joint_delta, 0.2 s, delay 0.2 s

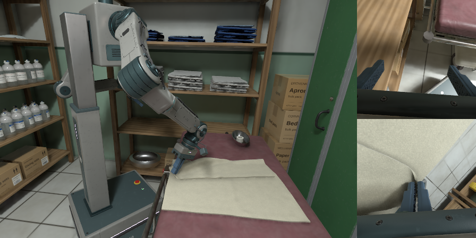R joints -43 56 99 60 -79 88, 105 -528 711, -47 11 -88, -88 -14 45, 4. L joints -38 0 133 32 -60 -46, 312 145 843, 57 -45 -69, -62 -78 0, 110. Torso joints 807. Camera -334 -1102 1199, 58 74 -33, 79 -61 2

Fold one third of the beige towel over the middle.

R500489492503522499496
